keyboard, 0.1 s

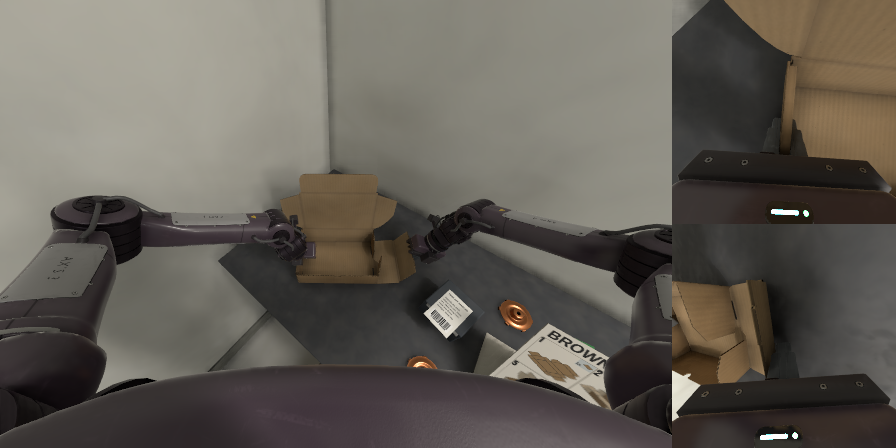R 235 685 360, -45 89 1, 89 45 -2, 0. L -119 690 391, 0 91 40, 100 1 -1, 9. Base. Head 0 53. Camera 713, 0 80 60, 100 0 0

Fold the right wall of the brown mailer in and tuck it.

L> x9
